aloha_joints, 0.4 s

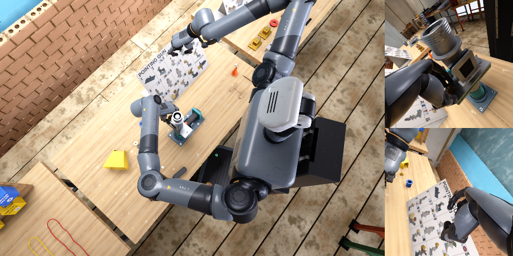R joints 40 121 -60 135 89 -23 17, 470 -371 334, 0 0 -100, 94 34 1, 16, tips 17 24 108, 26 68 109, 6 44 75, -13 40 66. L joints 71 23 -78 81 112 -69 -70, 447 -98 182, -6 7 -100, 68 73 1, 29, tips 17 -24 124, 26 -70 125, 6 -69 125, -13 -40 67. Torso joints 748. Base. Camera 229 252 1302, 8 -28 -96, -96 -28 0
[1.243, 0.393, -1.368, 1.407, 1.949, -1.196, -1.217, 0.30, 0.017, -0.024, 0.124, 0.026, -0.070, 0.125, 0.006, -0.069, 0.125, -0.013, -0.040, 0.067, 0.693, 2.120, -1.042, 2.348, 1.557, -0.405, 0.294, 0.16, 0.017, 0.024, 0.108, 0.026, 0.068, 0.109, 0.006, 0.044, 0.075, -0.013, 0.040, 0.066, 0.748, 0.000, 0.000, 0.000]

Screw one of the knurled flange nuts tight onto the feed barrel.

[1.250, 0.620, -1.523, 1.764, 1.635, -0.693, -0.403, 0.30, 0.017, -0.023, 0.123, 0.025, -0.069, 0.124, 0.006, -0.069, 0.125, -0.013, -0.040, 0.067, 0.692, 2.118, -1.043, 2.344, 1.561, -0.403, 0.288, 0.16, 0.017, 0.023, 0.108, 0.026, 0.068, 0.109, 0.006, 0.044, 0.075, -0.013, 0.040, 0.066, 0.748, 0.000, 0.000, 0.000]
